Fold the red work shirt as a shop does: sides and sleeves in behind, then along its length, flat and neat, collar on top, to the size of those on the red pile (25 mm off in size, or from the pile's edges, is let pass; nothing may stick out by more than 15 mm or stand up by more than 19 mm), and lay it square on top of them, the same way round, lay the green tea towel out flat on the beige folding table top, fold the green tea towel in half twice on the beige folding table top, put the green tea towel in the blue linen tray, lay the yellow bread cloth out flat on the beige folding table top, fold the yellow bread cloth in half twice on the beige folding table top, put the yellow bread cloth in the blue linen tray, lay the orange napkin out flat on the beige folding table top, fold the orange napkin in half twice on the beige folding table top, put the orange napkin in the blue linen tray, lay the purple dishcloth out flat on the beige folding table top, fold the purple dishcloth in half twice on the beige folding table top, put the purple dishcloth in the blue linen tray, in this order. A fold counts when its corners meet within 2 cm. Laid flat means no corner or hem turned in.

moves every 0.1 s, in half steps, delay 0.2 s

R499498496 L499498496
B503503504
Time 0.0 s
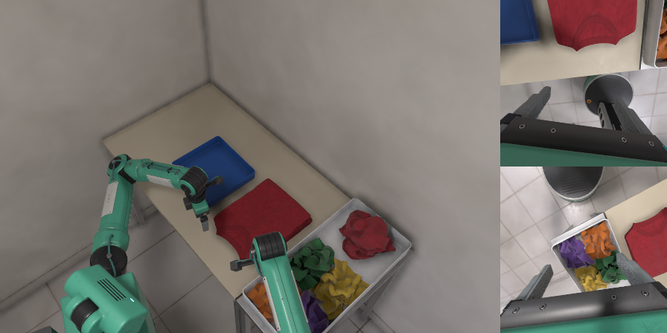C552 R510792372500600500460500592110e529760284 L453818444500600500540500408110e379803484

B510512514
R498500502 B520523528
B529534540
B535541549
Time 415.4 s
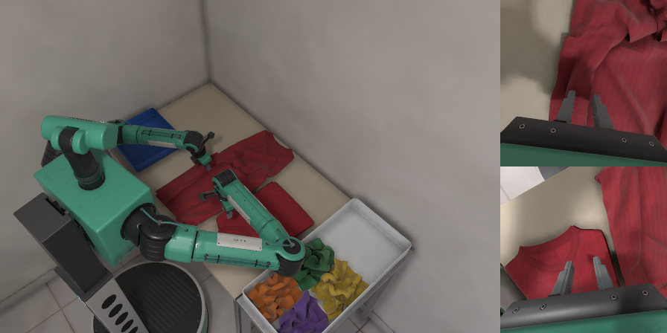C552 R478854468500600500456500590033e526792388 L447878546516598514565500424029e347834558

R529496488 L498512500
R517496494500502498500 L498506500
R508498497
hold
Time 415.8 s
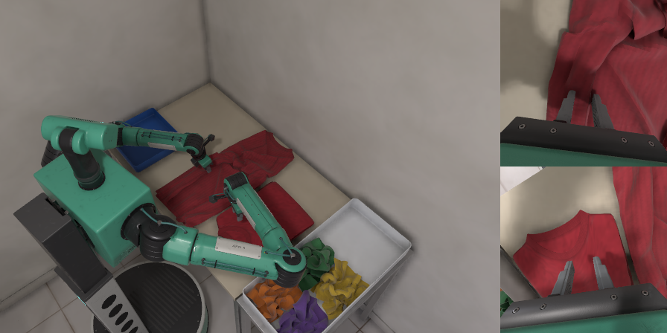C552 R485853466499600500457500590033e525790382 L447881546516598514565500424029e347835557

hold
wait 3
R496498501 L496500501
hold
hold
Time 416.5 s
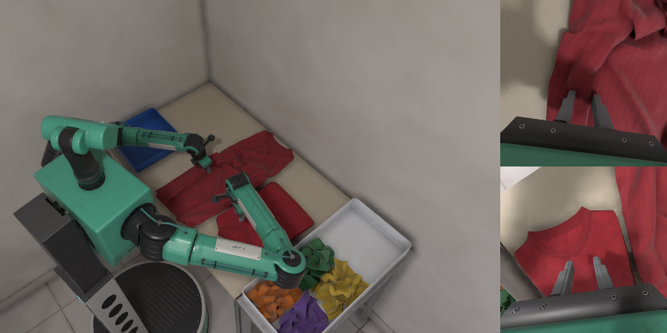C552 R487853465500600500458500591033e525790381 L447881546516598514565500424029e347835557

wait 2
L500500498500500500494
L501500496500500500490
L503500495500500500490
L503498495500500500492
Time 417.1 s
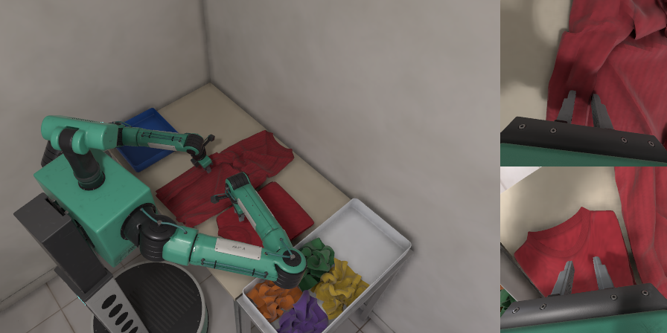C552 R486853466500600500458500591033e525790382 L447881545516598514565500424019e347835557

L501498494
L501500494500500500497
L503500494
L503500495500500500495
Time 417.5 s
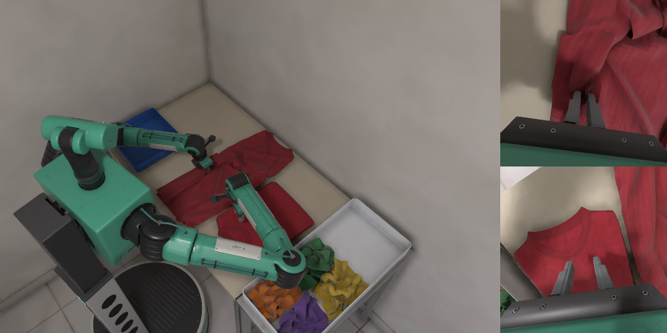C552 R486853466500600500458500591033e525790382 L447881545516598514565500424007e348835557

L501500496
L501500496
hold
hold
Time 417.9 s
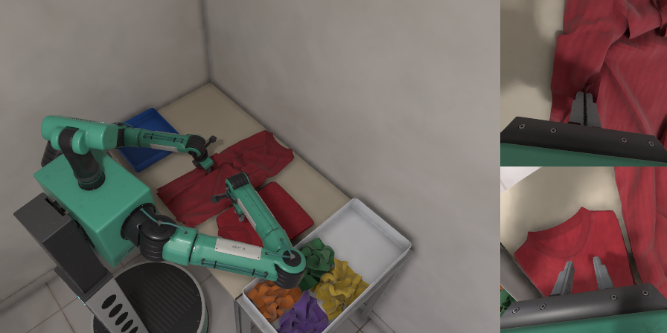C552 R486853466500600500458500591033e525790382 L448881544516598514565500424003e349835557

hold
L498496498
L499494496
L501490494
L503486492
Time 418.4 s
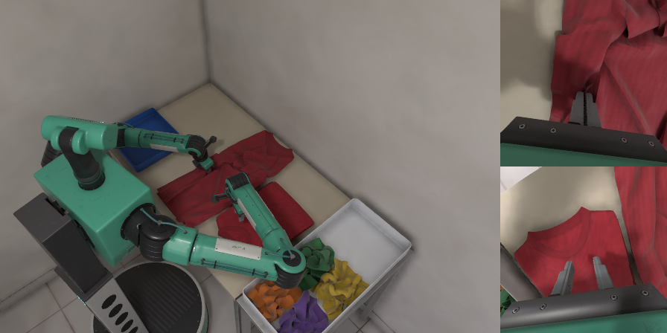C552 R486853466500600500458500591033e525790382 L448881543516598514565500424003e349835556

L507484489
L508488485
L509492481
L509498481
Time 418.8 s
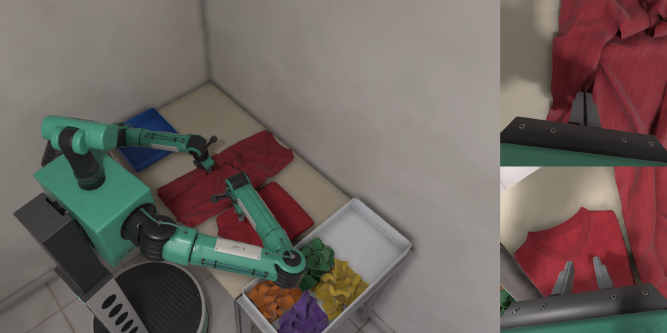C552 R486853466500600500458500591033e525790382 L450878541516598514565500424003e351835556

L508502483
L506504485
L504504487
L503502492
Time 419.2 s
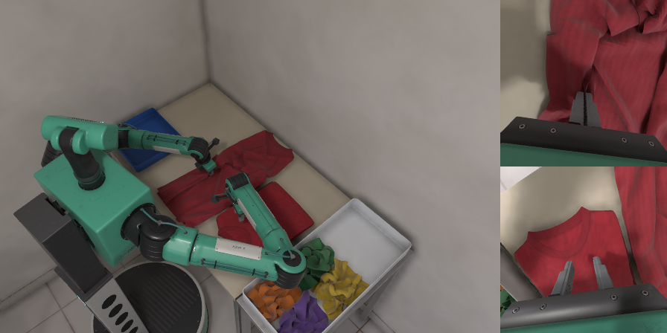C552 R486853466500600500458500591033e525790382 L452879537516598514565500424003e354836555

hold
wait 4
L496500503
L493502505
L491504509
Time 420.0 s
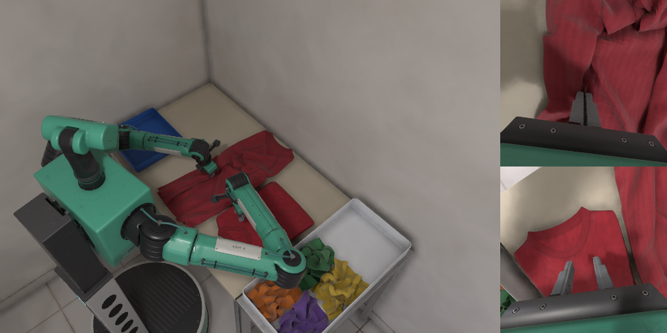C552 R486853466500600500458500591033e525790382 L453879536516598514565500424003e355836554

L489506512
L489504510
L491504507
hold
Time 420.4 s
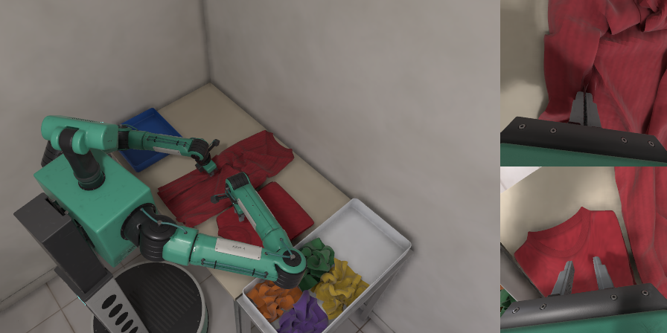C552 R486853466500600500458500591033e525790382 L452880538516598514565500424003e354836554

hold
hold
L498498500500500498514
L498498500500500498513
hold
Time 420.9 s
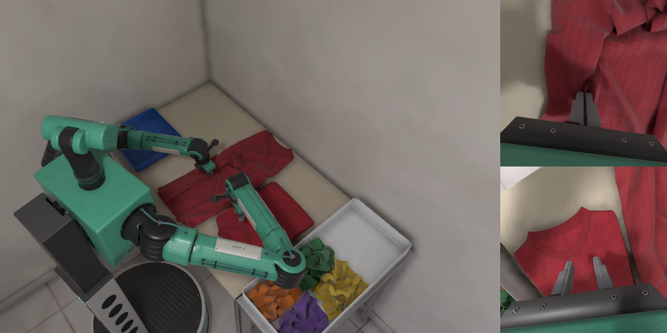C552 R486853466500600500458500591033e525790382 L451881539516598514565500424003e353836555

hold
hold
hold
hold
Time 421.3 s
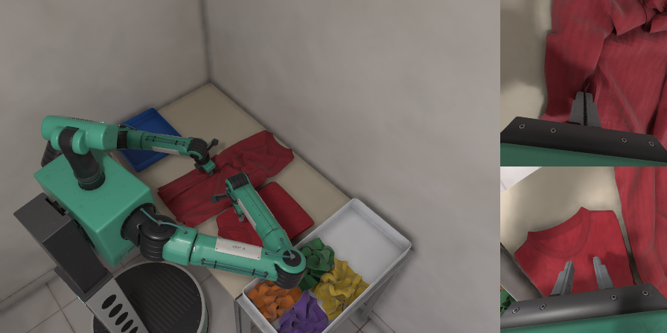C552 R486853466500600500458500591033e525790382 L451881539517598514565500424015e352836555

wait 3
L498496498
L500492498500500500505
L501482496
L503472495500500500508
L506460501
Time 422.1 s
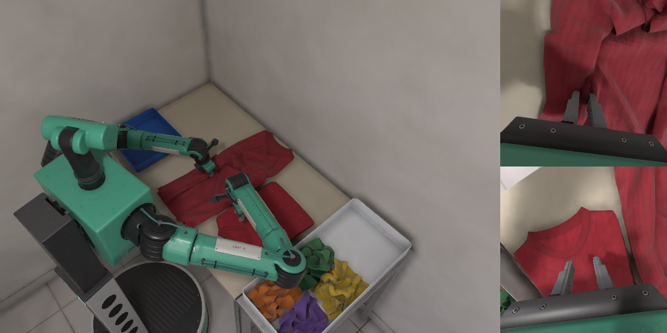C552 R486853466500600500458500591033e525790382 L451880539516598514565500424021e353836555

L508454511500500500503e516476514
L513450524502494498500
L519450536505486495500
L522452545509478493500
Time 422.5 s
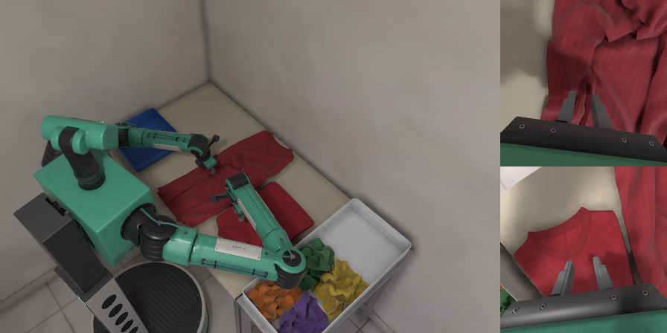C552 R486853465500600500458500591033e525790382 L453872540517598514565500424027e356832557

L525456553511474490503
L526462555511476490500
L521470548509480493500
L515478534505486493500
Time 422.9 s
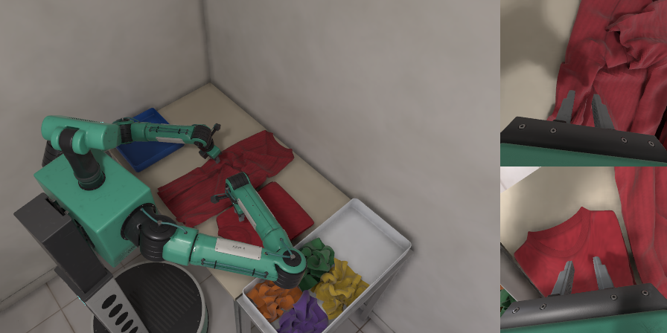C552 R486853466500600500458500591033e525790382 L458863548519596521575500434030e359829558

L507486523503490495500
L501492510
hold
L498498500
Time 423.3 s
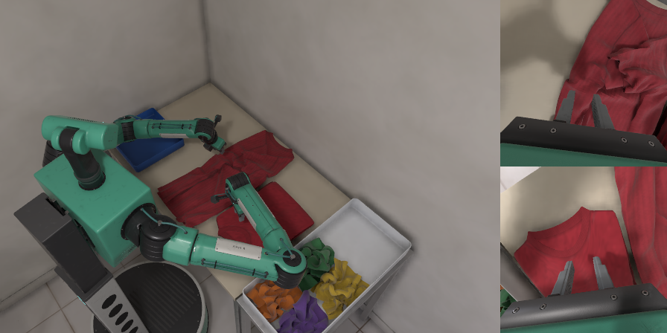C552 R486853466500600500458500591033e525790382 L462859556520594527582500442030e361827559

hold
B500500499
B500501490
B501502473
B502503455
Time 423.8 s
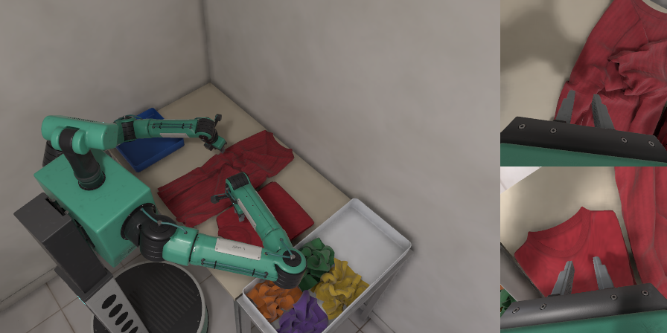C552 R487853465500600500459500591033e525790380 L463859556520594528582500442030e363827559

B503504444
B503504437
B503504438
B503504447
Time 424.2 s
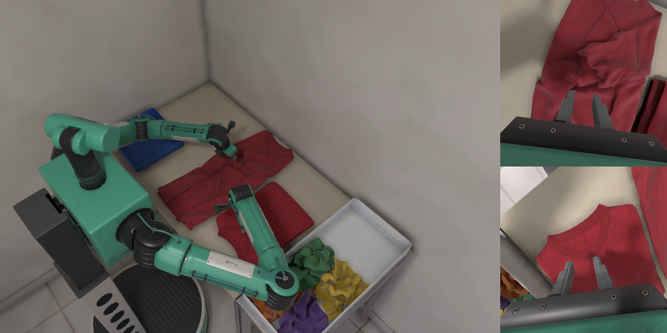C552 R490853451500600500471500596033e519790365 L479858544523594525573500432030e377827560

B502503463
B501501480
hold
hold
